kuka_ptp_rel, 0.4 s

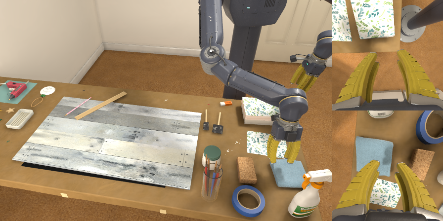R joints 62 15 -70 61 77 -93 81, 763 -127 815, 25 -4 -97, -16 -99 0, 43. L joints 69 38 -88 122 105 -94 8, 433 98 896, -9 -19 -98, -97 23 5, 50. Camera 1334 -637 1607, -76 10 -65, 14 99 -1

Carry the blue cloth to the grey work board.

R: PTP_REL {A1 -1.01, A2 -0.82, A3 -0.05, A4 -2.46, A5 -1.69, A6 2.55, A7 -2.00}
R: GRIP(41.6)
L: GRIP(48.8)
